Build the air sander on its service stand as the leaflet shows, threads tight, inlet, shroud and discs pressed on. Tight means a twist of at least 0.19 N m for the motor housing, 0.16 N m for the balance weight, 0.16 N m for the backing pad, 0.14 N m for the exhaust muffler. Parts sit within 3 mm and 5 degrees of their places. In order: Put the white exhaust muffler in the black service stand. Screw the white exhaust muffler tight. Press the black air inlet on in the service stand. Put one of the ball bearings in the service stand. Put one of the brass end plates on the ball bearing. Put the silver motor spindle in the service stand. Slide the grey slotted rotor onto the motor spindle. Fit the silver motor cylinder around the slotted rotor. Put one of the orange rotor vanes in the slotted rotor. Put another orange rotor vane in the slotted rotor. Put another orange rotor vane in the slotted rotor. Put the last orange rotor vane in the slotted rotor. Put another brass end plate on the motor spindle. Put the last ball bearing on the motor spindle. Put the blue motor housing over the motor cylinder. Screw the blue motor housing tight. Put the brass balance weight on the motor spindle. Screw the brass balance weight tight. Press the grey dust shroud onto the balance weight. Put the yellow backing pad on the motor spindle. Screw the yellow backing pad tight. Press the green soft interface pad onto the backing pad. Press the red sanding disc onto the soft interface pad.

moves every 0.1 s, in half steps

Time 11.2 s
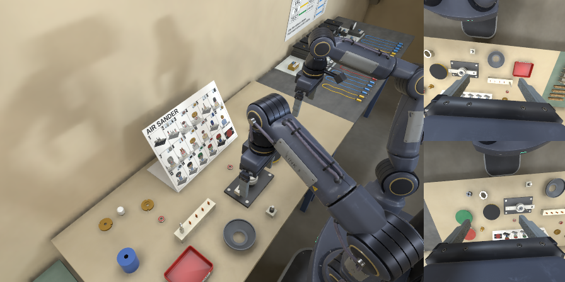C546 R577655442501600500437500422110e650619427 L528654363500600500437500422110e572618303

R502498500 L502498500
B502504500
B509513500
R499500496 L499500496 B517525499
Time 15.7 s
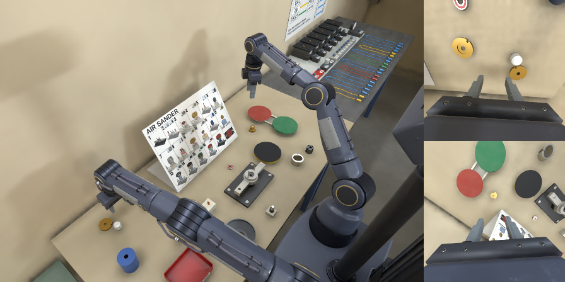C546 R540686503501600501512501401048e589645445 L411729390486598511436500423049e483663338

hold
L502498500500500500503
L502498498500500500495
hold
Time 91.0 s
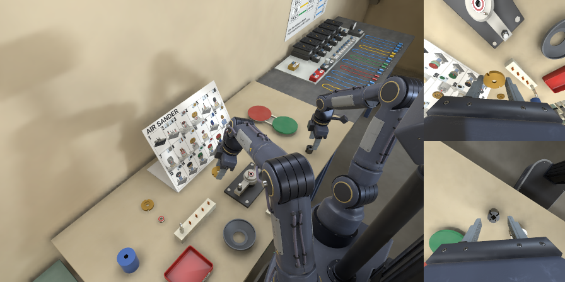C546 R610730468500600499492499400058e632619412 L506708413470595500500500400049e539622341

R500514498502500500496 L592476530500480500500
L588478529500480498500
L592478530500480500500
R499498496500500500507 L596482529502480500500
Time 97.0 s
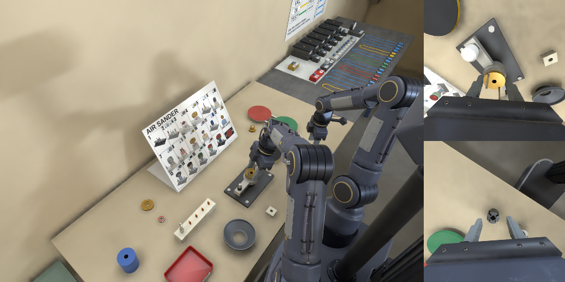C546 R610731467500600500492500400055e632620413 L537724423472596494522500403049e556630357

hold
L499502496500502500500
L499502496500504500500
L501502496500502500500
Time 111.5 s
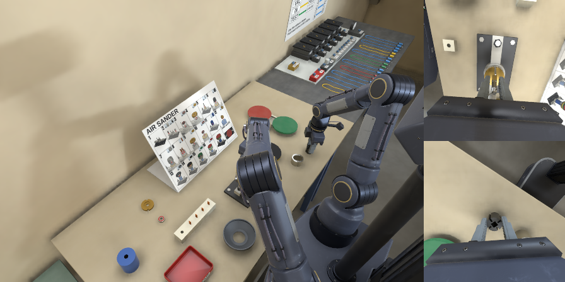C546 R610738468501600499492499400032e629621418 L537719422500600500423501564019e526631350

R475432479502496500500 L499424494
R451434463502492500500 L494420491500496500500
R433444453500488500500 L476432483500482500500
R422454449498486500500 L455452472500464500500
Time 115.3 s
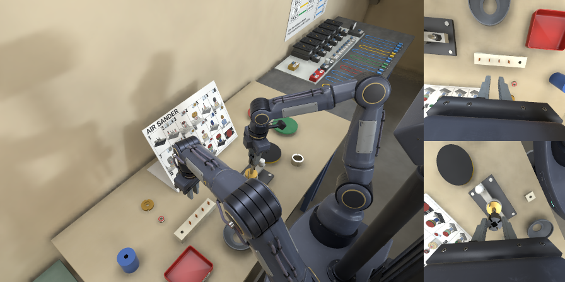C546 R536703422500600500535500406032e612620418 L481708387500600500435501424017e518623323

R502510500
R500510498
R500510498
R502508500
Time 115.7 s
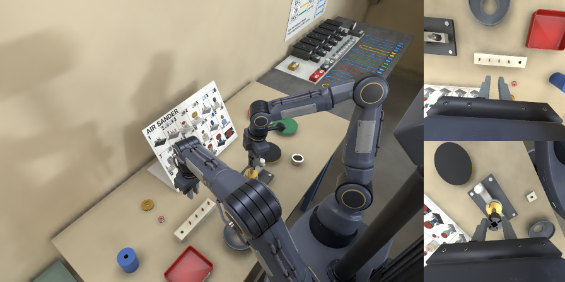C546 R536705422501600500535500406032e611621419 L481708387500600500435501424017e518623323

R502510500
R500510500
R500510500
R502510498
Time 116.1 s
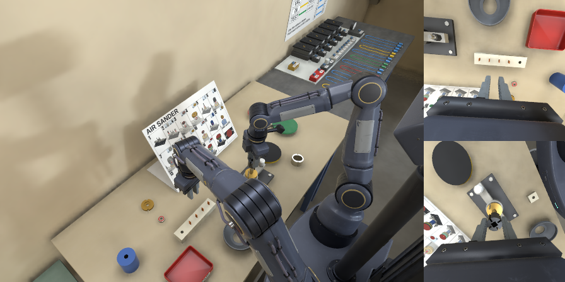C546 R536708422500600500535500406032e610621419 L481708387500600500435501424017e518623323

R502510498
R502508498
R500508498
R502508498
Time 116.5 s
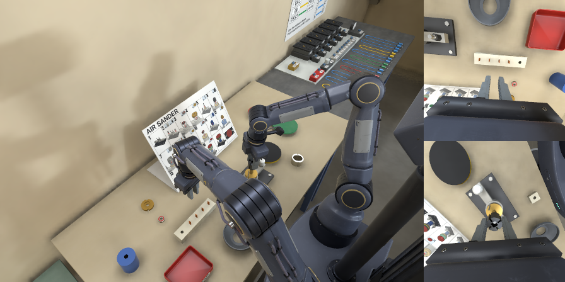C546 R536710422500600500535500406032e609621420 L481708387500600500435501424017e518623323

R502510500
R504510499
R504510497
R502510498
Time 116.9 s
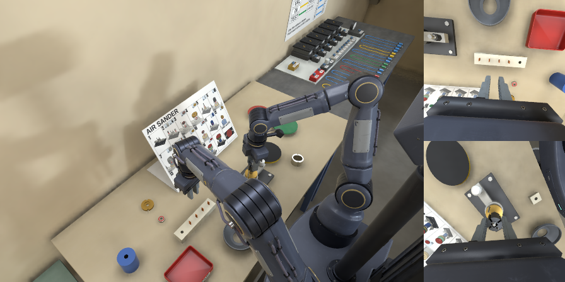C546 R536712422500600500535500406032e608622420 L481708387500600500435501424017e518623323

R502510500
R502510500
R502508500
R502508500
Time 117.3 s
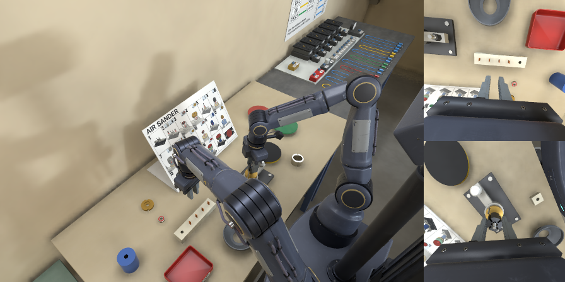C546 R536715422500600500535500406032e607622421 L481708387500600500435501424017e518623323

R502508500
R502508500
R502508498
R502510498
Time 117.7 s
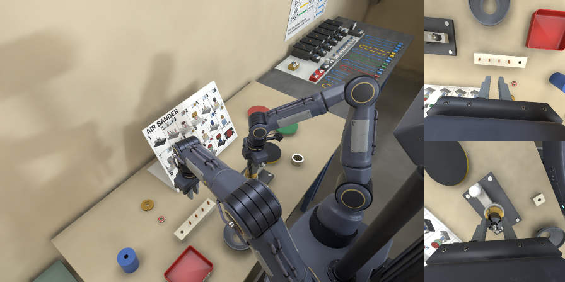C546 R536717422500600500535500406032e606622421 L481708387500600500435501424017e518623323

R502510498
R500508498
R500508498
R502508500
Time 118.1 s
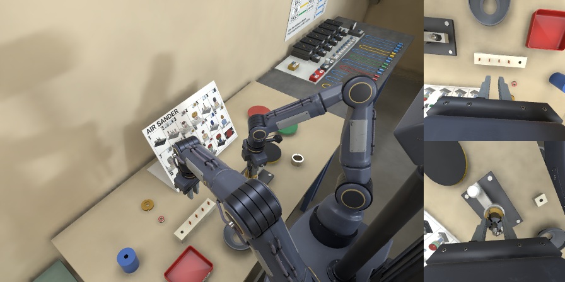C546 R536720422501600500535500406032e605623422 L481708387500600500435501424017e518623323

R502510500
R502498498
hold
hold
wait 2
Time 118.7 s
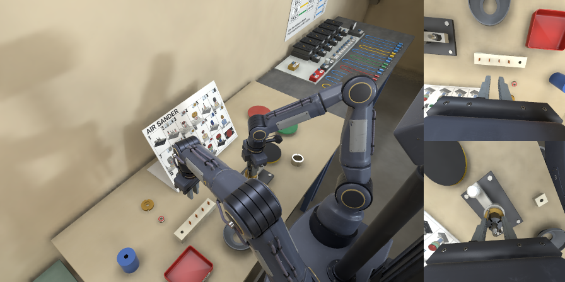C546 R536720422500600500535500406032e605623422 L481708387500600500435501424017e518623323

hold
R502498500500500500514
R502498500500500498509
hold
hold
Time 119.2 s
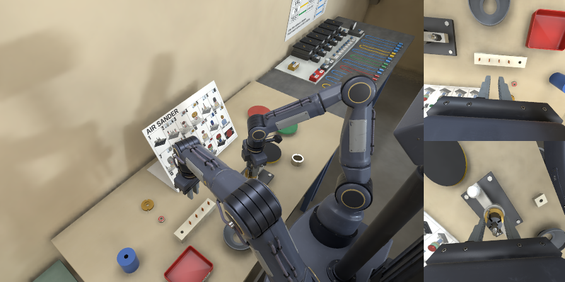C546 R536720422501600500535499406041e605623422 L481708387500600500435501424017e518623323

hold
R502478498
R502454500
R518440507500498502500
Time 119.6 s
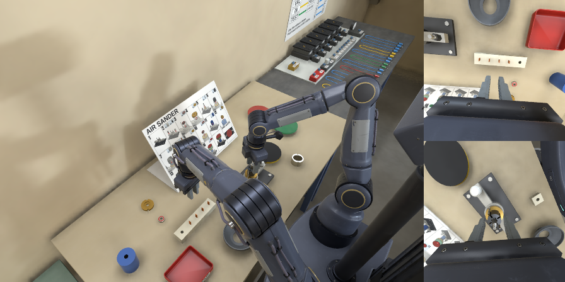C546 R537714423501600500535499406041e607622421 L481708387500600500435501424017e518623323

R539440519500494500508
R561468530500490500500
R576502541500486500513
R585524546500482500500
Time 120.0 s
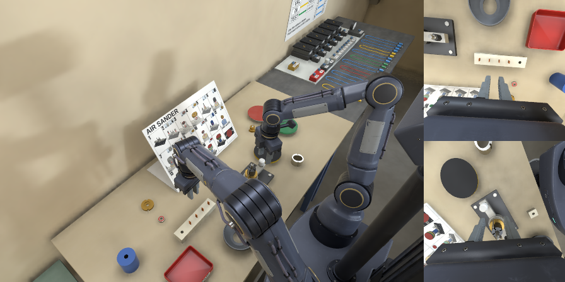C546 R550709430501600500543500410046e620620417 L481708387500600500435501424017e518623323

R585528544500482500519
R585528544502484500500
R583528546502484500505
R583528546500482500500
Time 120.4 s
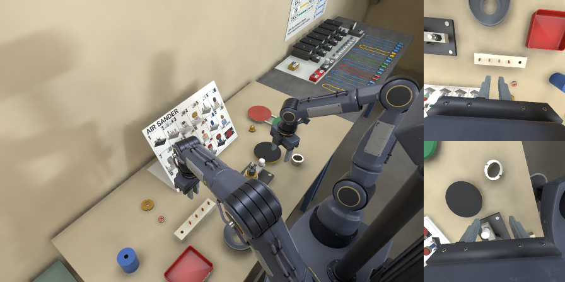C546 R568716440500600500554500416065e630619412 L481708387500600500435501424017e518623323

R587528545500482500505
R587526543502484500500
R589526543502484500500
R570534532500488500500
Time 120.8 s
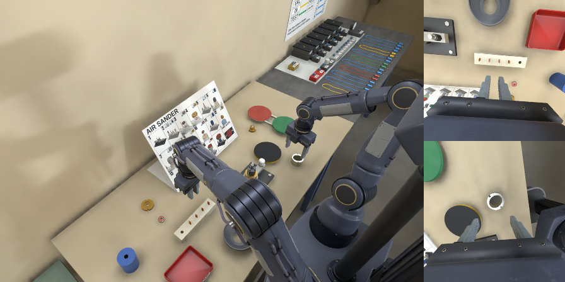C546 R587722449500600500564500423070e635618407 L481708387500600500435501424017e518623323

R550544522500492500500
R525542511
R511532502502498498505
R504516497
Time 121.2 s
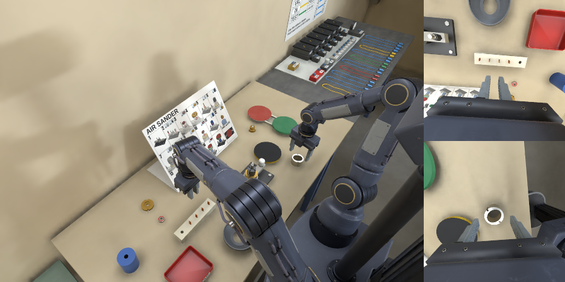C546 R592731452500600500566500425070e633619410 L481708387500600500435500424017e518623323

hold
hold
R500498498500500502497
hold
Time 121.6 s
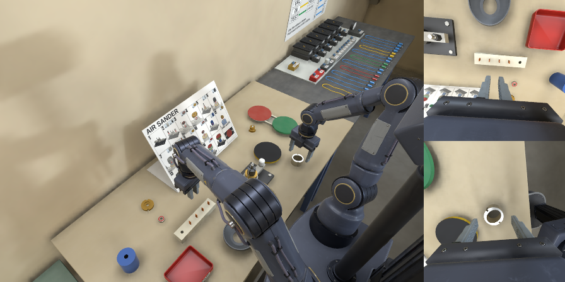C546 R592731451500600500566500425075e633619410 L481708387500600500435500424017e518623323

R500498498500500500500
R500498498500500500507
hold
hold
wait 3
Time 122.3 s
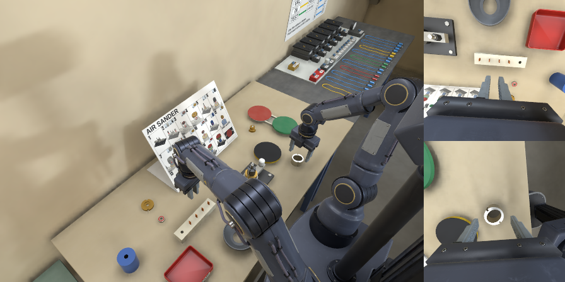C546 R591731451500600500566500425072e633619410 L481708387500600500435500424017e518623323

R502514502
R503528504
R503534504
R500532500
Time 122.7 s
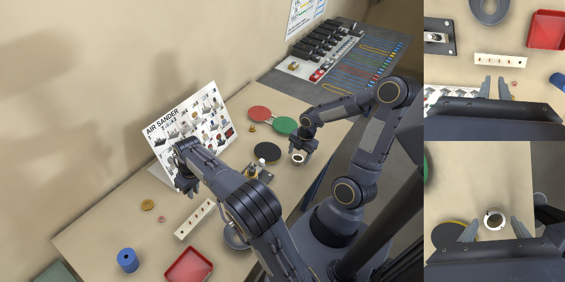C546 R592737452500600500566500425072e630620414 L481708387500600500435500424017e518623323

R500526498
R500518498
R502508498
R502502498
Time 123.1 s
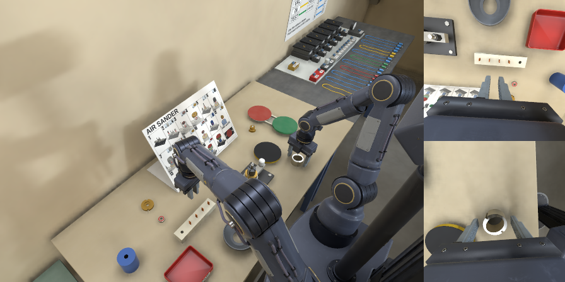C546 R592740452500600500566500425072e628621418 L481708387500600500435500424017e518623323

hold
R500498498500500500466
hold
hold
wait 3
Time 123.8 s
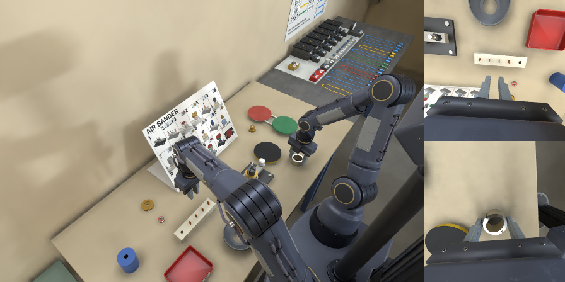C546 R591740452500600500566500425050e628621418 L481708387500600500435500424017e518623323

hold
hold
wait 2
R502474498
R499448496
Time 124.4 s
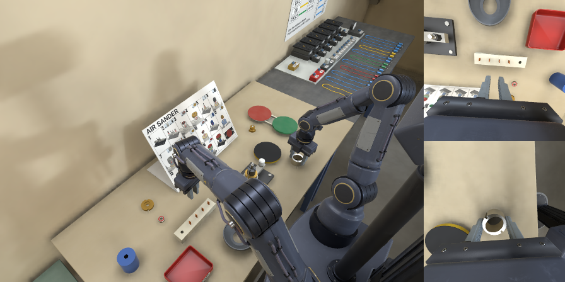C546 R592738452500600500566500425049e629620416 L481708387500600500435500424017e518623323

R479432486502506500500
R456430474500512498500
R435436462500516498500
R421442455500520500500
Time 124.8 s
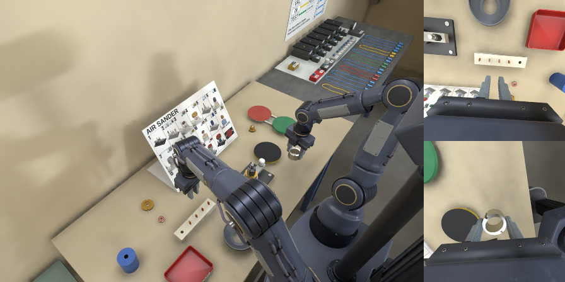C546 R585726449501600500561500421049e633619409 L481708387500600500435500424017e518623323

R422448451500522502500
R424446450498522502500
R425446452498520500500
R421446455500520500500
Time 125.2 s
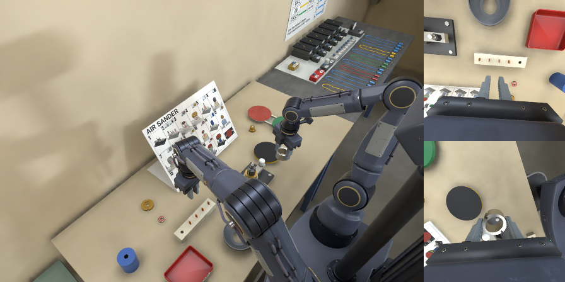C546 R566713438501600500547500412049e631619411 L481708387500600500435500424017e518623323

R420448457500522500500
R422450459500522500500
R422448459500520502500
R424450459500520502500
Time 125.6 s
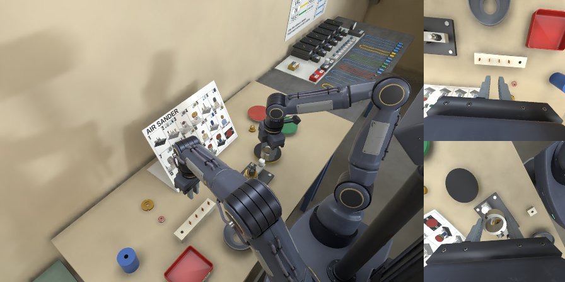C546 R551703430501600501534500406049e622619415 L481708387500600500435500424017e518623323

R431466461500520500500
R438490468500518500500
R461518479
R486540491
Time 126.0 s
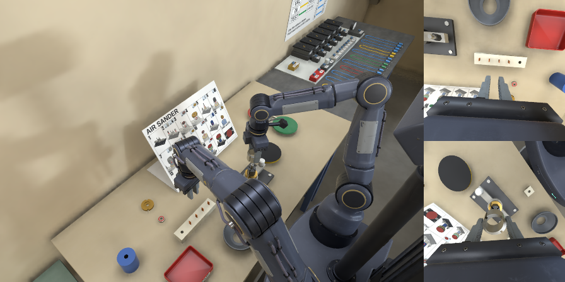C546 R536700423501600501520500402049e611620418 L481708387500600500435501424017e518623323

R504546497
R506540499
R504528499
R502516500
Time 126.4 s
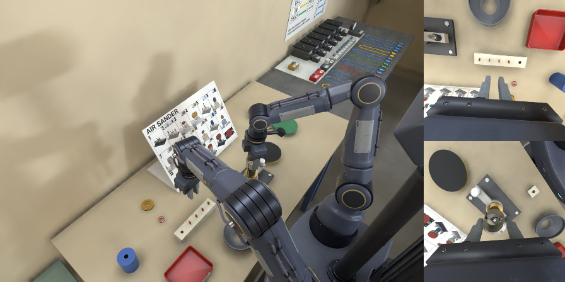C546 R536709423501600501520500402049e609621419 L481708387500600500435501424017e518623323

R502506500
R502500498
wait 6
R502498500
hold
hold
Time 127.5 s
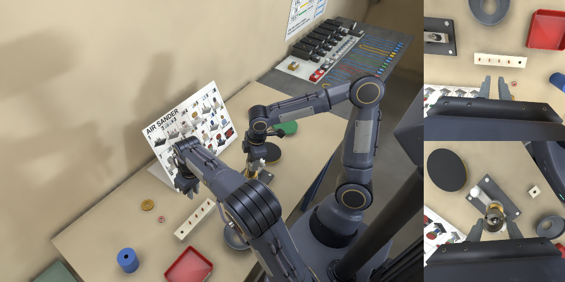C546 R536710423501600501521500402049e609621419 L481708387500600500435501424017e518623323

R502498500
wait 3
R502498498
R503500495498502500500
R501504496
R502506498
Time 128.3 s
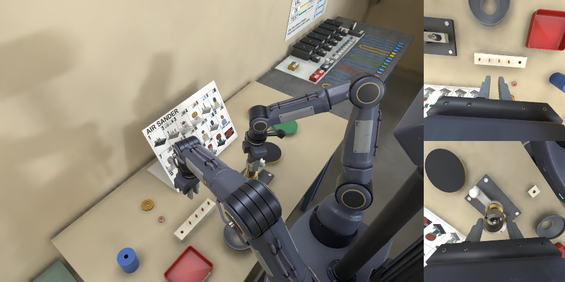C546 R536710422501600500520500402049e609621419 L481708387500600500435501424017e518623323

R502508498
R502508500
R502508500
R504508497
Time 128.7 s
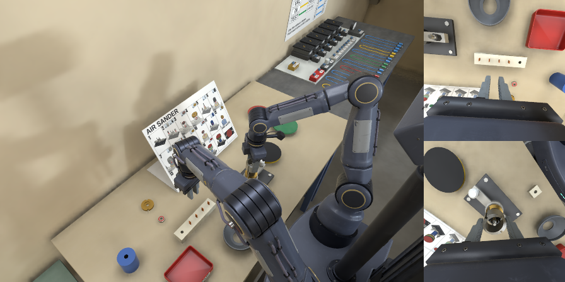C546 R536712422501600500520500402049e608622420 L481708387500600500435501424017e518623323

R504508497
R502508500
R502508500500500500500
R502508500
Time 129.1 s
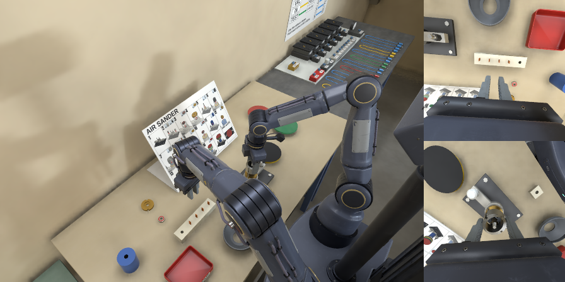C546 R536715422501600500520500402049e607622420 L481708387500600500435501424017e518623323

R502508500
R502510500
R502510500
R502508500
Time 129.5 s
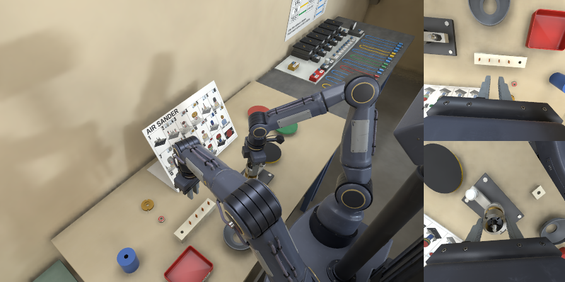C546 R536717422500600500520500402049e606622421 L481708387500600500435501424017e518623323

R502508498
R502510498
R502510500
R502508500
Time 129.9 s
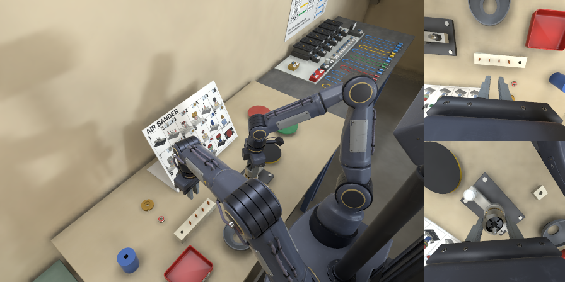C546 R536720422500600500520500402049e605623421 L481708387500600500435501424017e518623323

R502508500
R502508500
R502498500
hold
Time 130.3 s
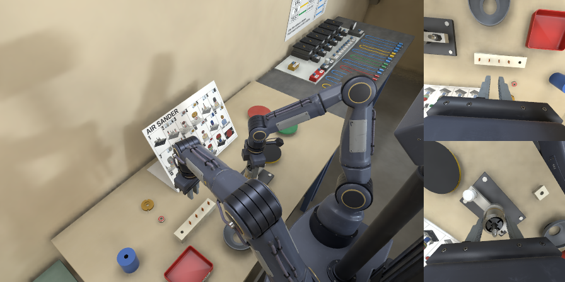C546 R536721422500600500520500402049e605623422 L481708387500600500435501424017e518623323

hold
hold
hold
hold
R502498500500500500514
R502498500500500500509
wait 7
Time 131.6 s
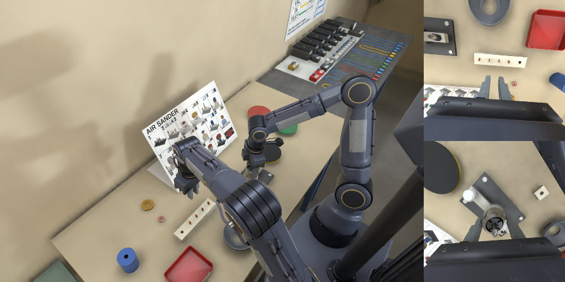C546 R536721423500600500520500402058e605623422 L481708387500600500435501424017e518623323

hold
R502498498 L502500500
R502478498 L513512503
R502454498 L525530511
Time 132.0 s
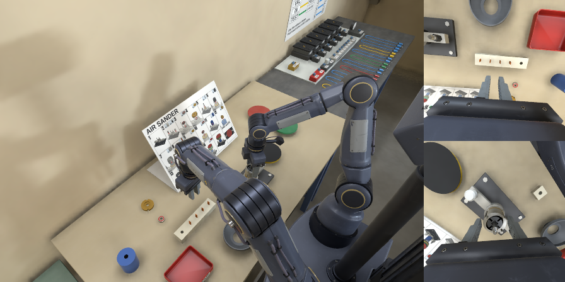C546 R536717423500600500520500402058e606622421 L483710388500600500435501424017e518623324

R502434498 L538548517
R502424502500500500503 L546558517
R505426523500502500500 L546558515
R509442553500504500497 L540552514
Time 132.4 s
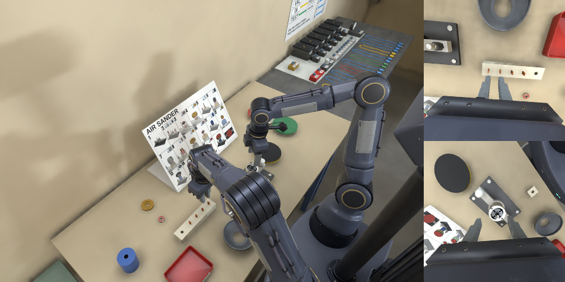C546 R537702426500600500519500402058e612621418 L492723392500600500435500424017e519624329

R510468580500504500500 L529538510
R512494596500506500495 L520524508
R512506606502506500500 L511512502
R511506604502506500500
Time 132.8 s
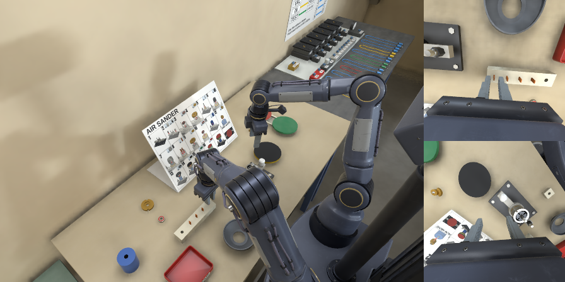C546 R539701447500600500515500401053e612622422 L496728393500600500435500424017e519625332

R513502603500508500500
R516502605500508500497
R516504607502506500507
R516504609502506500500
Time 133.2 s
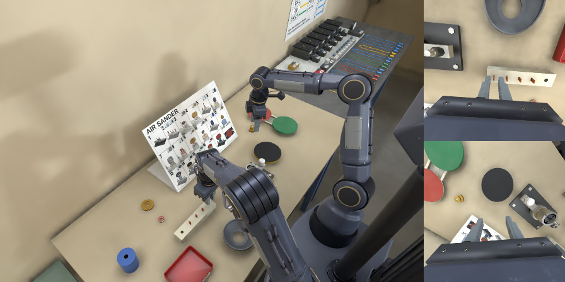C546 R543702471501600499510499400050e608626428 L495728393500600500435501424017e519625332

R516504607502506500500
R517506603502506500497
R518508605502508500500
R517510601502508502496
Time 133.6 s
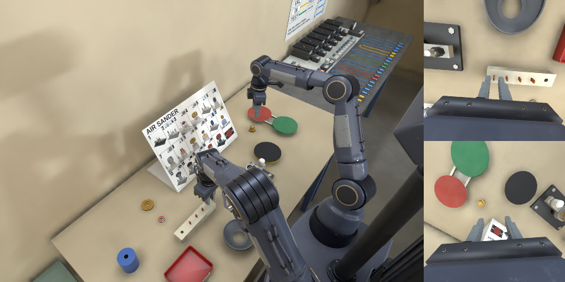C546 R546703494501600499505499400046e603634438 L495728393500600500435501424017e519625332

R516528585502506500500
R513550563502504500500
R508568537
R503576514
